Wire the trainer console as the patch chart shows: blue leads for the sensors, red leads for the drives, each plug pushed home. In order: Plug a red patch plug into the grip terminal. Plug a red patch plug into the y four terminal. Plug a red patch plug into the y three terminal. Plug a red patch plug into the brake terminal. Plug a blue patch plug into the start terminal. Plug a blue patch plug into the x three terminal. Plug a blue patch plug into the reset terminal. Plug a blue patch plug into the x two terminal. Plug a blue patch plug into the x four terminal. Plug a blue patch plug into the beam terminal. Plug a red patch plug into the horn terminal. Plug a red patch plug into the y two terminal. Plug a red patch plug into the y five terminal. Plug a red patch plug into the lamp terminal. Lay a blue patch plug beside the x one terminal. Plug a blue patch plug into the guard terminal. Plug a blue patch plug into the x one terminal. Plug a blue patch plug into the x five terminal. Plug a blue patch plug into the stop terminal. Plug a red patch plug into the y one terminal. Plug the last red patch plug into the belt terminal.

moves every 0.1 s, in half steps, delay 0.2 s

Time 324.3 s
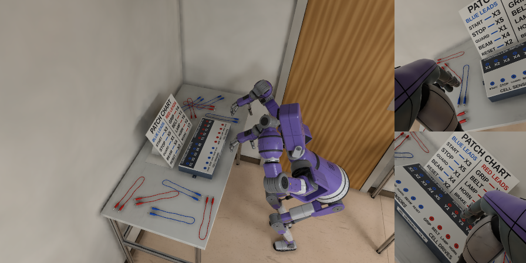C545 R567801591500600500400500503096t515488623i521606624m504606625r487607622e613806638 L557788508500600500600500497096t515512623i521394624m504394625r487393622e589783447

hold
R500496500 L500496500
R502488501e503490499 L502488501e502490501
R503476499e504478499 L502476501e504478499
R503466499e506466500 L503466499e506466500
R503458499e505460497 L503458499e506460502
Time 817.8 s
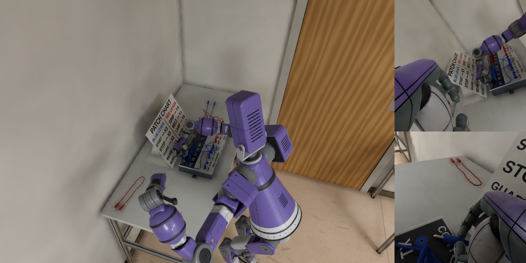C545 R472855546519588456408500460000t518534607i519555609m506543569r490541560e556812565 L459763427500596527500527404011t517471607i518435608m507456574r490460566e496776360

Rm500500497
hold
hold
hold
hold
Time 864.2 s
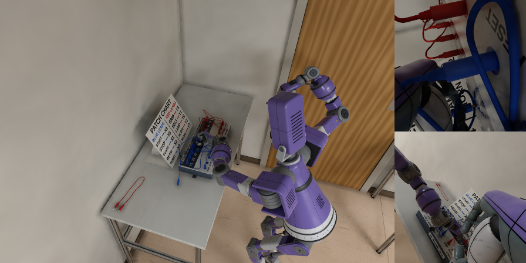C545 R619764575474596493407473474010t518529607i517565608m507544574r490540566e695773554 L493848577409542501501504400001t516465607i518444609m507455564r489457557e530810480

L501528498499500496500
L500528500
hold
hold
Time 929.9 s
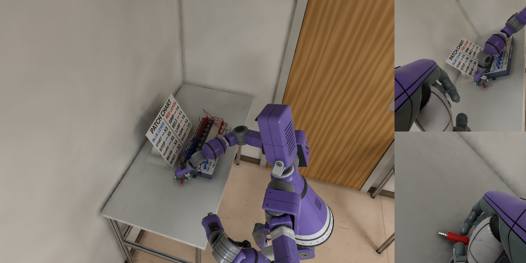C545 R473865510500600502400500496004t518533606i518561608m506543574r490540566e562805547 L510764380492596526529527408010t518471606i518435607m506457575r490460566e575767327

Rt500502500i500495500
Rt500503500i500497500
Rt500501499i500498498
Rt500504497i501495496m500500498r500500497
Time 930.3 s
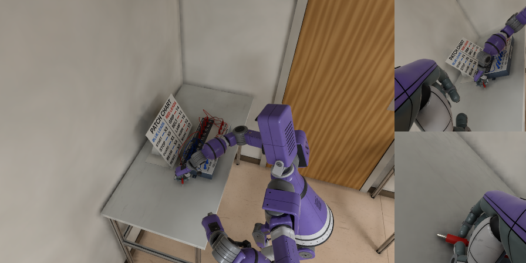C545 R473865510500600502400500496001t518534607i519557609m506543574r490540566e562805547 L510764380492596526529527408010t518471606i518435607m506457575r490460566e575767327

Rt501507496i502492495m501500497
Rr500500497
Rt501506497i501493497m500500497r500500497
Rt500504498i500496498m500500497r500500497
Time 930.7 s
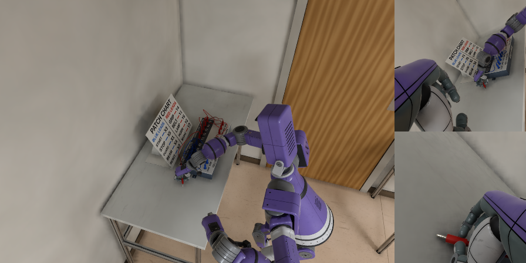C545 R473865510500600502400500496000t518534606i519556608m506543572r490540564e562805547 L510764380492596526529527408010t518471606i518435607m506457575r490460566e575767327

Rm500500497r500500497
Rm500500497r500500497
Rm500500497r500501498
hold
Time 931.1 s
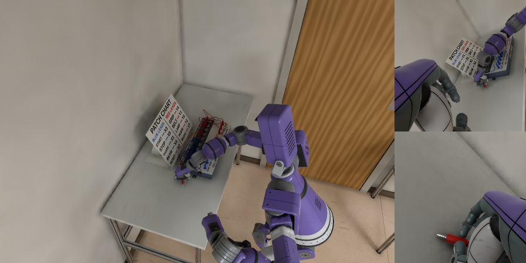C545 R473865510500600502400500496000t518534606i519556608m507543568r490540560e562805547 L510764380492596526529527408010t518471606i518435607m506457575r490460566e575767327

hold
R500494500m500501499r500501499
R500484500
R500466500
R500450500e499472510
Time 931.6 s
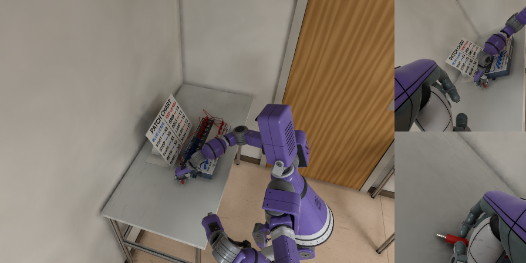C545 R473865510500600502400500496001t518534606i519556608m507543565r490541558e562805548 L510764380492596526529527408010t518471606i518435607m506457575r490460566e575767327

R501432503e497462514
R502416507e499456516
R508398513e505452523
R516380520e512444527
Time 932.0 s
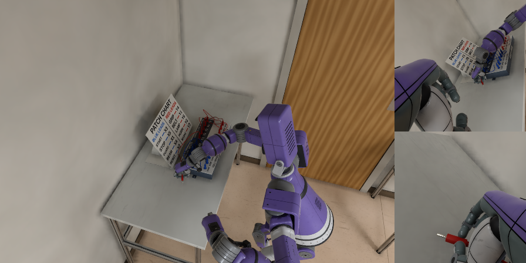C545 R473855510500600502400500496001t518534606i519556608m507544565r490542557e561800550 L510764380492596526529527408010t518471606i518435607m506457575r490460566e575766327

R525376527e519440532
R528378535t500505498i501494497m500501499r500501499
R533386545t500506497
R539392553503502499500t500507497i501493496m500501498
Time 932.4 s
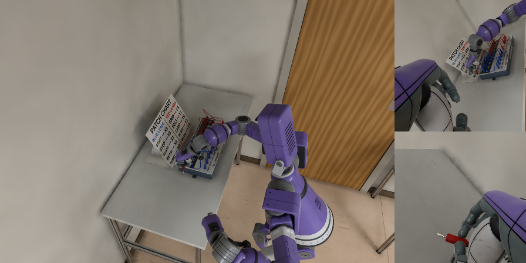C545 R476830515500600502400500496001t518534606i519556608m507544565r490542557e565787556 L510764380492596526529527408010t518471606i518435607m506457575r490460566e575767327

R548404563511502499500t500508496i501492495m500500499r500500499
R558414572519504500500t501509496
R564432579530506500500i502491495e555456531
R569444584536506500500e556460527
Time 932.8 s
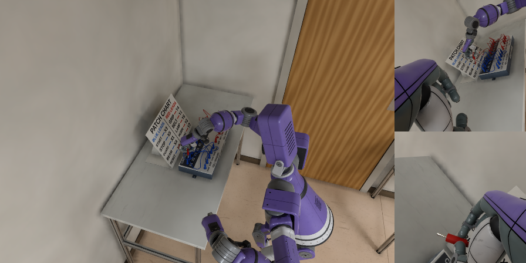C545 R485809526499600507400499497001t518534606i519556608m507545563r490543556e573778563 L510764380492596526529527408010t518471606i518435607m506457575r490460566e575767327

R570460587543508498500e559472526
R572470592547508497500e558480522
R569486595552510496500e559488520
R566492598554510497500
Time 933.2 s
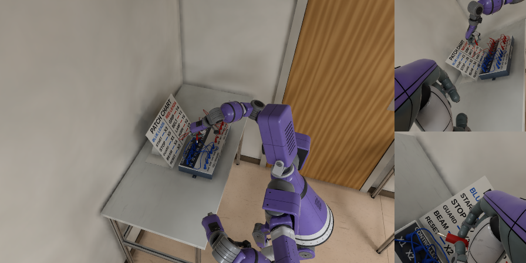C545 R497798542499596528400499501001t518534606i519556608m507545563r490543556e583772567 L510764380492596526529527408010t518471606i518435607m506457575r490460566e575767327

R568508599554510495500
R570514600553510495500
R569526602549510493500
R568538603546508495500
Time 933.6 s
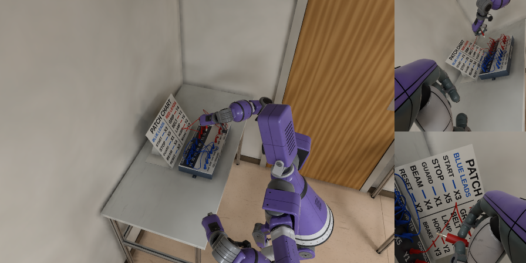C545 R512796563504579561400499508001t518534606i519556608m507545563r490543556e596772572 L510764380492596526529527408010t518471606i518435607m506457575r490460566e575767327

R560562596544508494500t500507496i501493495
R548584582538506494500i501493496
R531604557527504496500
R519610536518502498500e507522498
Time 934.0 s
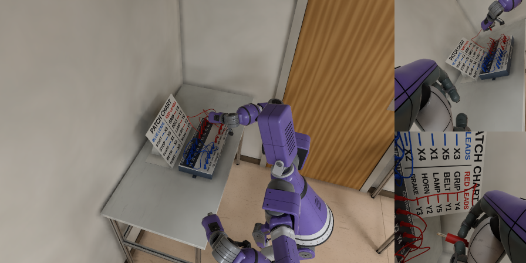C545 R526803585511555583401500514001t518534606i519556608m507545563r490543556e612777574 L510764380492596526529527408010t518471606i518435607m506457575r490460566e575767327

R511606518
R502584507504500499500t500508496i501492495
R502564501t500509496i501491495
R502544501t500506497i501494496
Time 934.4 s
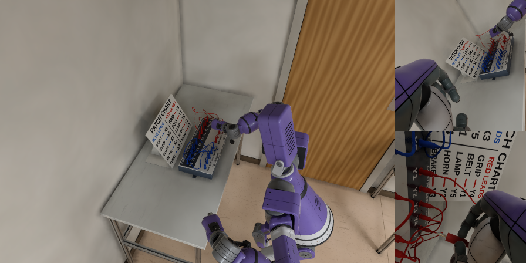C545 R530823594514542590401500516001t518534606i519556608m507545563r490543556e615782573 L510764380492596526529527408010t518471606i518435607m506457575r490460566e575767327

R502522501t500504498i501496497
R500508500
Rm500500501r500500501
hold
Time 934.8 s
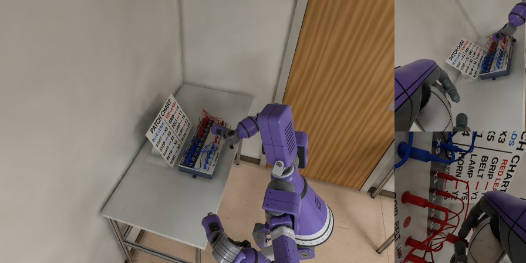C545 R531833594515541590401500516001t518534606i519556608m507545563r490543556e613785573 L510764380492596526529527408010t518471606i518435607m506457575r490460566e575767327

hold
hold
hold
hold
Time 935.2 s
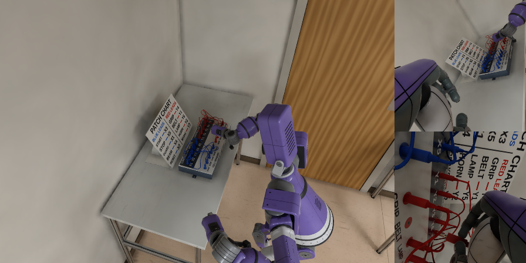C545 R531833594514542590401500516001t518534606i519556608m506545564r490543557e613785573 L510764380492596526529527408010t518471606i518435607m506457575r490460566e575767327

hold
hold
hold
hold
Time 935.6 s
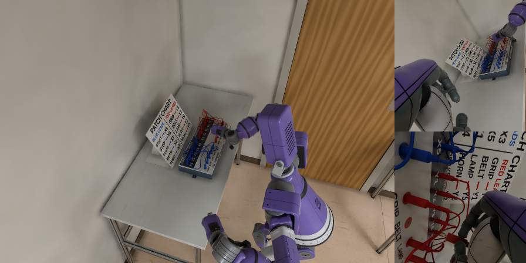C545 R531833594514542590401500516001t518534606i519556608m506545564r490543557e613785573 L510764380492596526529527408010t518471606i518435607m506457575r490460566e575767327

R500510500
R500522500
R500536500
R500542500
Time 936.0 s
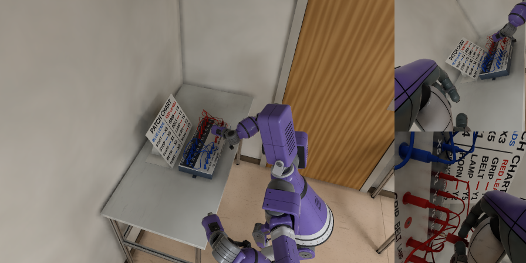C545 R531834594514542590401500516001t518534606i519556608m506545564r490543557e613785573 L510764380492596526529527408010t518471606i518435607m506457575r490460566e575767327

R500540500
R500530500
R500516500
hold
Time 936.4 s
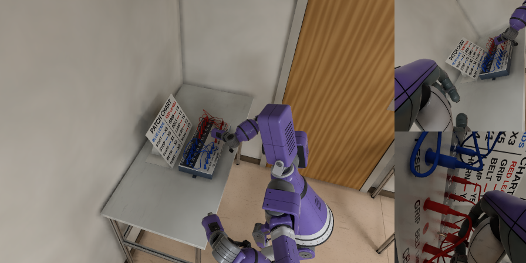C545 R531842594515542590401500516001t518534606i519556608m506545564r490543557e611788573 L510764380492596526529527408010t518471606i518435607m506457575r490460566e575767327

hold
hold
R500502500
R499504502
R499508502
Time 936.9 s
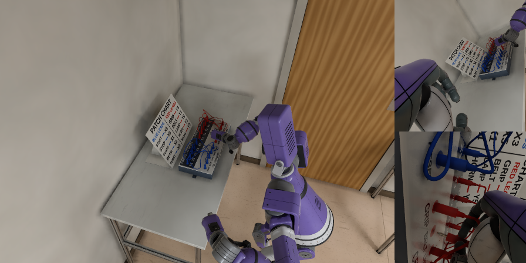C545 R531844594514542590401500516001t518534606i519556608m506545564r490543557e610789573 L510764380492596526529527408010t518471606i518435607m506457575r490460566e575767327

R500510500
R501512498
R501510498
R499508497
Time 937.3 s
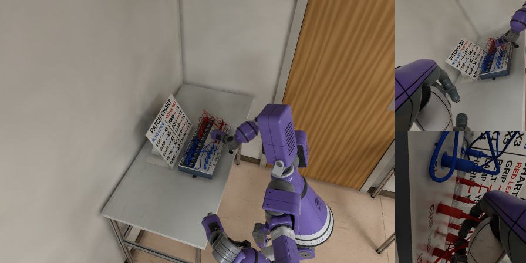C545 R531845594514542590401500516001t518534606i519556608m506545564r490543557e610789572 L510764380492596526529527408010t518471606i518435607m506457575r490460566e575767327

R499506497
R499506497t500505498i501494497
R499506497t501506497i501493497
Rt501507497i501493496m500500499r500500499
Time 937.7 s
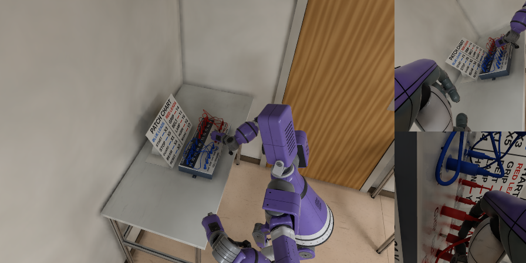C545 R531847594514542590401500516001t517534606i519556608m506545564r490543557e609790572 L510764380492596526529527408010t518471606i518435607m506457575r490460566e575767327

Rt501508496i501492495
R500500500t501509496i502491495
Ri502490495
hold
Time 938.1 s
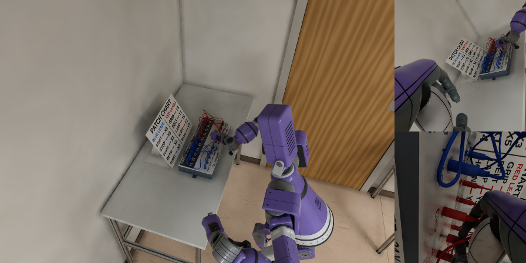C545 R530847593514542590401500516001t517534606i518556608m506545563r490543556e609790572 L510764380492596526529527408010t518471606i518435607m506457575r490460566e575767327

hold
hold
hold
R499508502t501511495i502490494
R500516500t501509496i502491495
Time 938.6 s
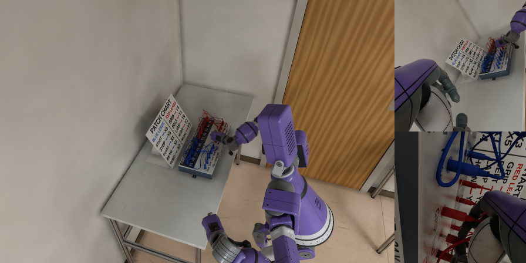C545 R531847593514542590401500516001t517534607i519556609m506545563r490543556e609790572 L510764380492596526529527408010t518471606i518435607m506457575r490460566e575767327

R500522500t502510495i502490494
R498524499t502511494i502488493
R500528500t502513493i501487491
R500528500t503515492i503485490
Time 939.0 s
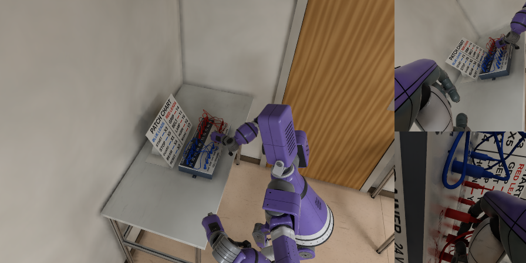C545 R530848594514542590401499516000t517535607i520556609m506544563r490543556e608791572 L510764380492596526529527408010t518471606i518435607m506457575r490460566e575767327

R499522502t504517491i504484489
Rt505518490i504483488
hold
hold
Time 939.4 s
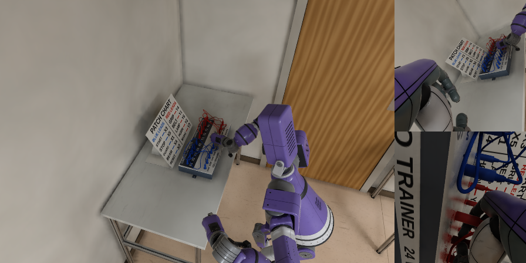C545 R530851593514542590401500516000t514535606i518556609m506545563r490543556e607792572 L510764380492596526529527408010t518471606i518435607m506457575r490460566e575767327

R500512500
R500516500
hold
hold
hold
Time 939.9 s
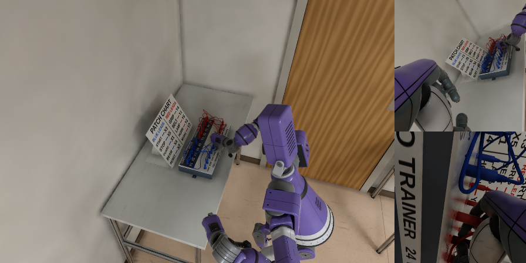C545 R530851593514541590401499516000t514535606i518556609m506545563r490543556e607793572 L510764380492596526529527408010t518471606i518435607m506457575r490460566e575767327

R502506501t505516491i503485489m500500501r500500501
R504496501500500500500t505507497i502494494m500498503r500499504
R502490501t504497501i500505498m500499507r500500507
R500480500t503494501i499509499r500498508
R499466497t501493501i498510500m500500507r500498506
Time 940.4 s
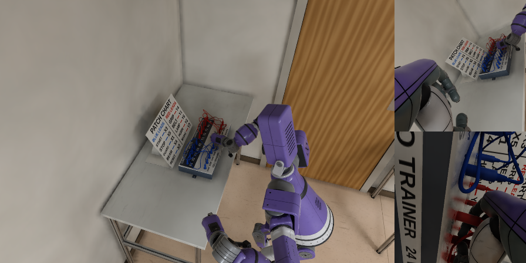C545 R531851593514542590401499516000t515535606i519556609m506544564r490543557e608792572 L510764380492596526529527408010t518471606i518435607m506457575r490460566e575767327

R496454492i498506501m500500506
R496442482t500498500i499501500m500500504
R494430473
R497422472
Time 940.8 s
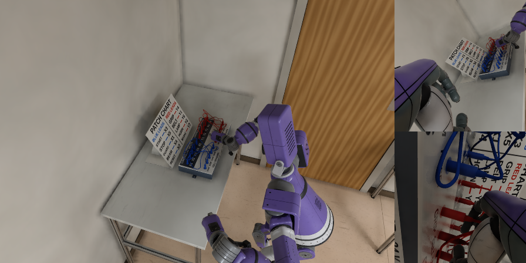C545 R530845593514542590401499516011t518529607i518566608m506543573r490540565e609790572 L510764380492596526529527408010t518471606i518435607m506457575r490460566e575767327

R496418475e501470504
R497416484
R501418492499502497500
R511440506494506494500
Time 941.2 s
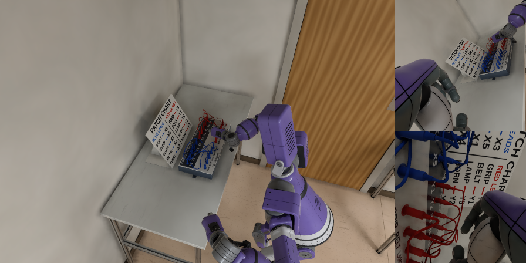C545 R530830587514542590401499516011t518528607i517565608m506543574r490540566e610786573 L510764380492596526529527408010t518471606i518435607m506457575r490460566e575767327

R525462519487510487500
R556484534470516475500
R583492541453520465500
R594494528440516465500
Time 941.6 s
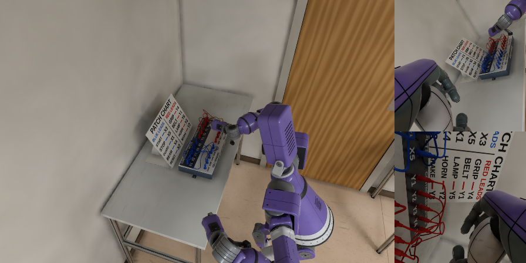C545 R532817588519545587402504519011t518528607i517565608m506543574r490540566e613781573 L510764380492596526529527408010t518471606i518435607m506457575r490460566e575767327

R592488508432510471500
R585474485428502482500
R572458467428492495500
R560434453428484507500
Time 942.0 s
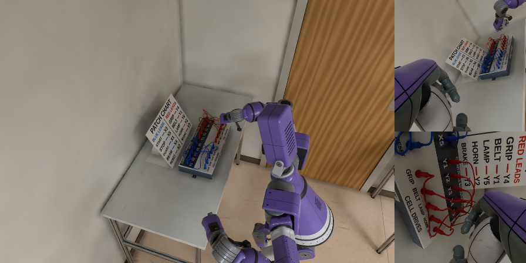C545 R551816592540567562409535521011t518528607i517565608m506543574r490540566e626777572 L510764380492596526529527408010t518471606i518435607m506457575r490460566e575767327

R552414446431478517500
R542402445440474526500
R536398445449470531500
R533390446456468536500
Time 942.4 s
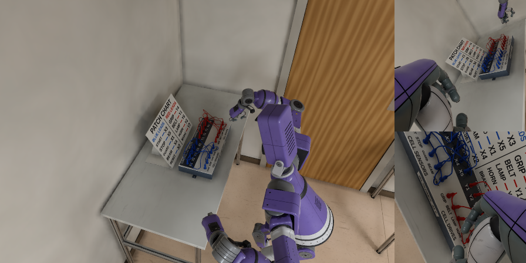C545 R563804582533590527407536493011t518528607i517565608m506543574r490540566e639775569 L510764380492596526529527408010t518471606i518435607m506457575r490460566e575767327

R531388447464470538500e516506495
R531384445469470540500e510508495
R532388443476470540500e508506496
R529406451481474536500e505504497
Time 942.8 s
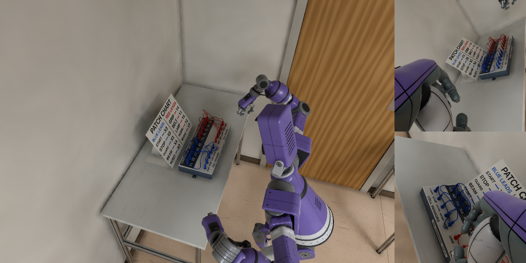C545 R569783570506600502406506465011t518528607i517565608m506543574r490540566e646776566 L510764380492596526529527408010t518471606i518435607m506457575r490460566e575767327

R525428462486480529500
R514468477492488516500
R506498489496494507500
R501512496
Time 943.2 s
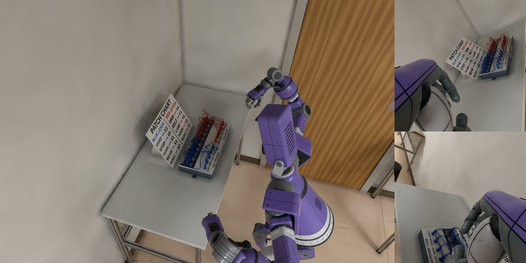C545 R574763560481597488417477450011t518528607i517565608m506543574r490540566e647777566 L510764380492596526529527408010t518471606i518435607m506457575r490460566e575767327

hold
hold
hold
hold
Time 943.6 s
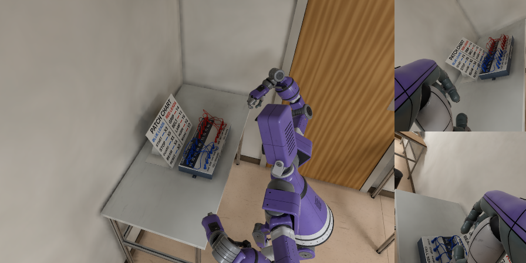C545 R575763558478596486419474448011t518528607i517565608m506543574r490540566e649778565 L510764380492596526529527408010t518471606i518435607m506457575r490460566e575767327

hold
hold
hold
hold
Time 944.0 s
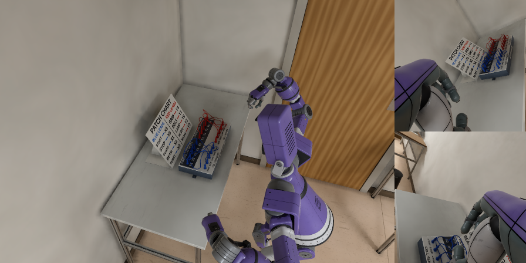C545 R575763558478596486419474448011t518528607i517565608m506543574r490540566e649778565 L510764380492596526529527408010t518471606i518435607m506457575r490460566e575767327

hold
hold
hold
